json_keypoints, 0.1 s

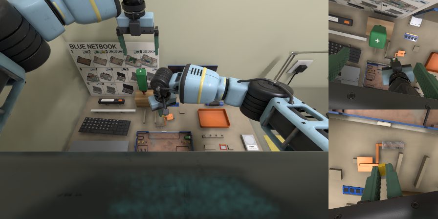R 458 8 895, 0 1 -100, -36 93 1, 11. L 579 90 1143, 0 0 -100, 0 -100 0, 110. Base. Head 0 54. Camera 107 0 1417, 58 0 -81, 0 -100 0
{"right": {"points": [457.9, 7.5, 1014.8, 463.8, -5.8, 894.7, 452.6, 22.8, 894.9]}, "left": {"points": [579.1, 89.8, 1262.9, 579.2, 24.7, 1142.9, 579.0, 154.7, 1142.9]}, "base": [0.0, 0.0, 0.000], "head": [-0.001, 0.949]}

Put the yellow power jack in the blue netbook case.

{"right": {"points": [442.4, 23.9, 1014.6, 447.5, 16.2, 894.5, 437.4, 33.5, 894.6]}, "base": [0.0, 0.1, 0.000], "head": [-0.002, 0.949]}
